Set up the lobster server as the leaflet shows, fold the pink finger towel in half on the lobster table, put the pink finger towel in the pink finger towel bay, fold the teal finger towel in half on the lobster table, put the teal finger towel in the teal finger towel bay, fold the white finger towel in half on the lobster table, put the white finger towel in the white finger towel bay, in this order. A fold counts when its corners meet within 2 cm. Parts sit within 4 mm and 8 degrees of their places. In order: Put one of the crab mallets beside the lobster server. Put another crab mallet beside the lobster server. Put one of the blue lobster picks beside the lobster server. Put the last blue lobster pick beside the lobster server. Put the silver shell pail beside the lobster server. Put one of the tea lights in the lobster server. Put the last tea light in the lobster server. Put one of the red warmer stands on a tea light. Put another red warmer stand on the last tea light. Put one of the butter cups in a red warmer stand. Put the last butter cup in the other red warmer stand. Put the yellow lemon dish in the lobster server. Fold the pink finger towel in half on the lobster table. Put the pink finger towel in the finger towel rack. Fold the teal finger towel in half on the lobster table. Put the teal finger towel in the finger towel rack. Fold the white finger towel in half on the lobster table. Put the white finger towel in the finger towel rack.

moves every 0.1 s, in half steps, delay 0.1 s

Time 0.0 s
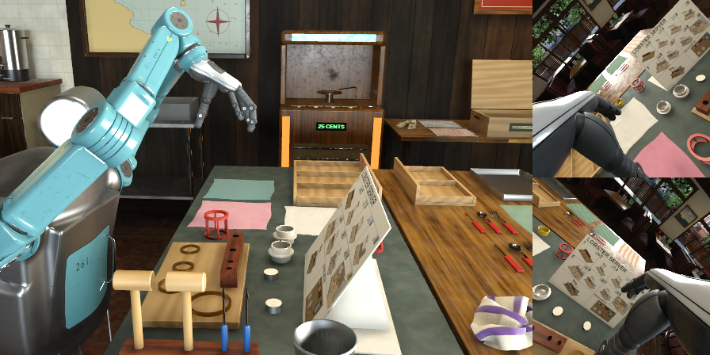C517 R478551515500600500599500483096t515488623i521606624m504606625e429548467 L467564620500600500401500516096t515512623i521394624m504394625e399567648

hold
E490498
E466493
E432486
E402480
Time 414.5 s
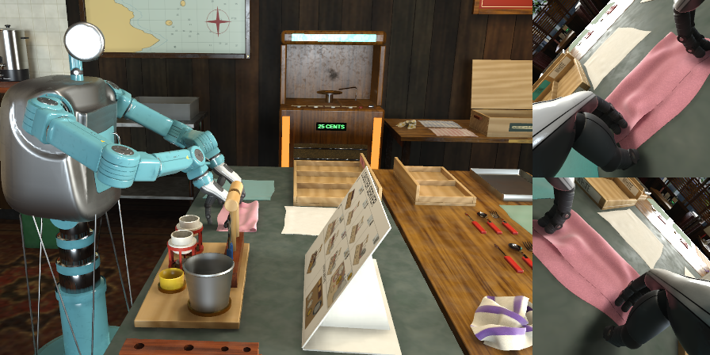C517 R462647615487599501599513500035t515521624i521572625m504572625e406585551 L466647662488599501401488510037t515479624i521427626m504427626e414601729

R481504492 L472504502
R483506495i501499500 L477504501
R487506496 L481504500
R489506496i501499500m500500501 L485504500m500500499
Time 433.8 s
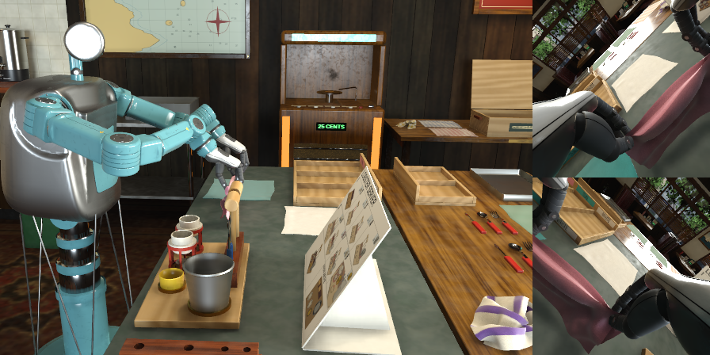C517 R472619617506600500600494500000t516539623i520555625m505554624e410577552 L474619664505600500401505510000t517460622i521445624m505445624e418592732

R489470509501502498500 L489468509499502498500
R489468509499500496500 L491468510501500496500
R489468509i500490496m500496498 L493468508501500496500
R489472507501500498500t501511496 L494472506
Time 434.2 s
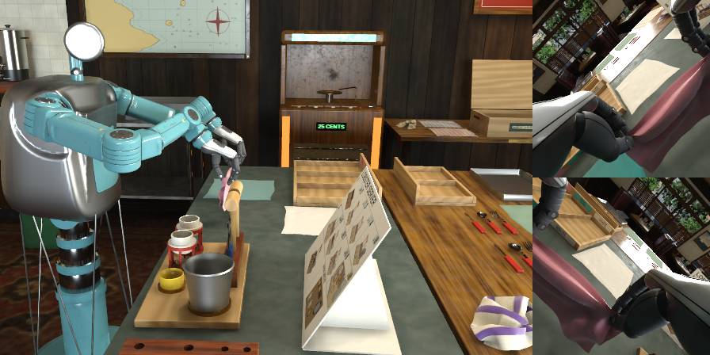C517 R469612619508600500600492500000t516539623i520555625m504553625e410574552 L472612666508600500401508510000t517460622i521445624m505445624e418590734

R489476507501500498500 L494476506499500498500
R491482508 L494480506
R494484506499500498500 L496484507501500498500
R497488503e502488501 L496488505
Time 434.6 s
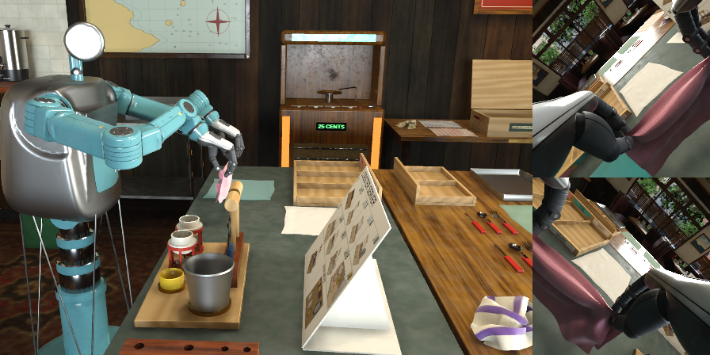C517 R467608620509600500600491500000t516539623i521555625m504553625e411573552 L471607667510600499401510510000t517460622i521445624m505445624e418589735

R498492501 L498492501
R500496500
L500500500
hold
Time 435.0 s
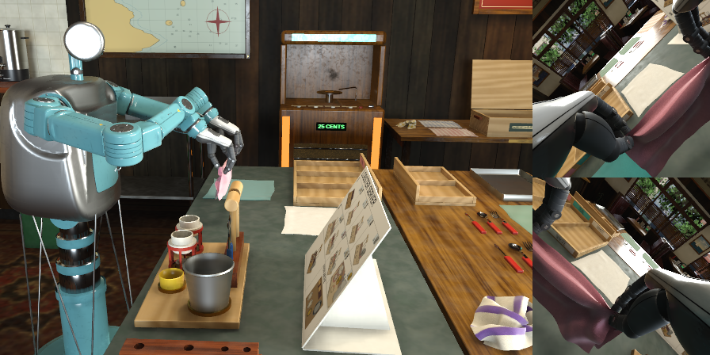C517 R467606620510599500599490500000t516539623i521555625m504553625e411571553 L470606668510599499401510510000t517460622i521445624m505445624e418588735

hold
hold
hold
hold
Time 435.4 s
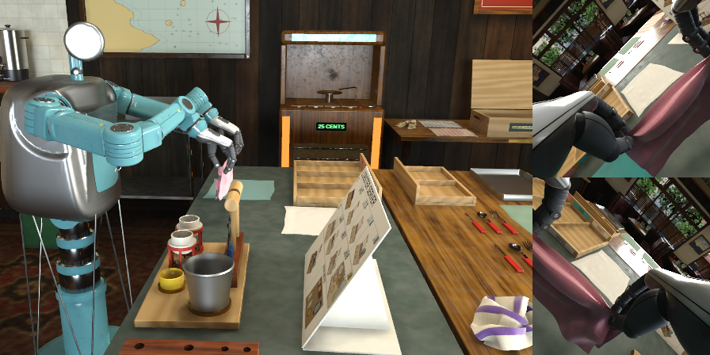C517 R467606620510599500599490500000t516539623i521555625m504553625e411571553 L470606668510599499401510510000t517460622i521445624m505445624e418588735

hold
hold
hold
hold
